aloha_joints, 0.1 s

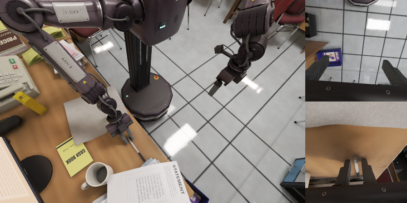R joints 15 110 -66 122 3 -14 97, 402 -449 16, 64 0 -77, -1 100 0, 22. L joints 121 1 -112 75 -78 36 161, 511 -27 222, 0 0 -100, 0 100 0, 110. Torso joints 628. Camera 577 -499 712, -33 34 -88, 64 77 6
[2.116, 0.011, -1.954, 1.301, -1.365, 0.622, 2.818, 1.00, 0.257, 1.919, -1.160, 2.129, 0.057, -0.242, 1.688, 0.20, 0.628]

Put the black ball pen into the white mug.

[2.116, 0.011, -1.954, 1.300, -1.365, 0.622, 2.818, 1.00, 0.257, 1.917, -1.162, 2.128, 0.058, -0.242, 1.687, 0.14, 0.628]
